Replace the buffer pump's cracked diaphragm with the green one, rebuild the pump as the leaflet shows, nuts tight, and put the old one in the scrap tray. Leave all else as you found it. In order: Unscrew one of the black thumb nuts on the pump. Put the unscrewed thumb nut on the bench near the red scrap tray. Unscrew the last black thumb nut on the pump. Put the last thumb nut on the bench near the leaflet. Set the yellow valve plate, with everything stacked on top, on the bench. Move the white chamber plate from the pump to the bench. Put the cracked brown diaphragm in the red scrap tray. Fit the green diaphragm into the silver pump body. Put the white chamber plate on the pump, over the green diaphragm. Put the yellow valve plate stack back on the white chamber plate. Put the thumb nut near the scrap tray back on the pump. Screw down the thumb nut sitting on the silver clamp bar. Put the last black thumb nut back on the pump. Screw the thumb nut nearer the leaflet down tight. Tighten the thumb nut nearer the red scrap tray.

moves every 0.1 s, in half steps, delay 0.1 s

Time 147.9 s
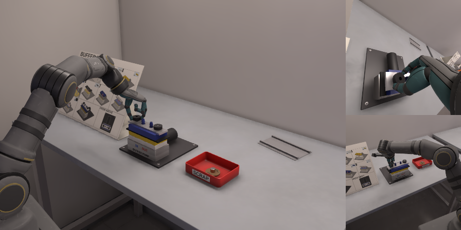C522 R469617535499600500600501500014t514520604i514555605m506538552e429563455

Rt500499500i501502500
Ri501503500
Rt499499499i500503500
Rt499495500i500506501m500500502
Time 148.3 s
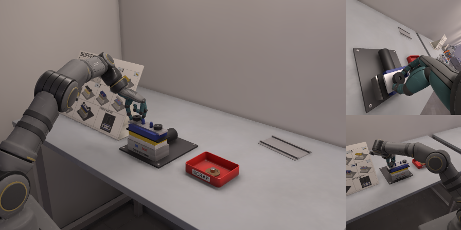C522 R469617534500600500598500482017t514518604i514558605m506538552e428567459

Rt499495500i499506500m500499505
hold
Rm500500505
R500498500t499498500i499503500m500500505
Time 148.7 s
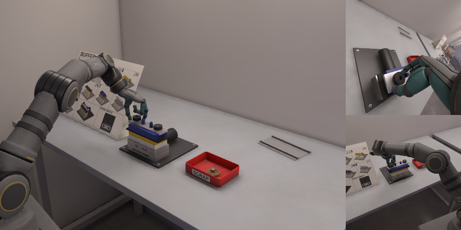C522 R469617534500600499598500482024t513514604i513564605m506537557e428567459

R492494503t499493500i499508500m500500505
R486490505t500490500i500511500
R486490505t500491500
R490494503
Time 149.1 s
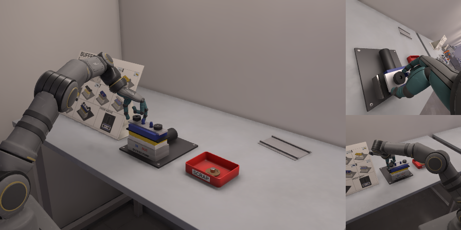C522 R467616535500600499598500482035t513507604i513573605m505537562e427568460

R493498501
R490500497
R480500487
R468498479e498476478
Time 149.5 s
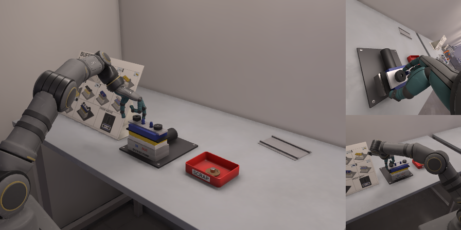C522 R465616535500600499598500482040t513503604i513575605m505537562e427567459

R461498479
R457498490
R457500516
R463500537i500495501
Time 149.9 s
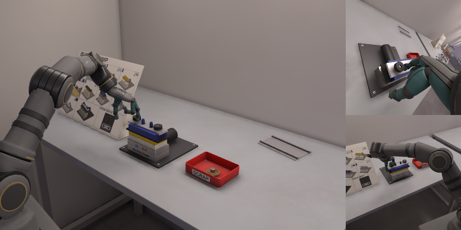C522 R458616533500600500598500482042t513503604i512579605m505537562e425564457

R490500553
R523500556i503496501
R548502529i502500500
R552500495i501502500
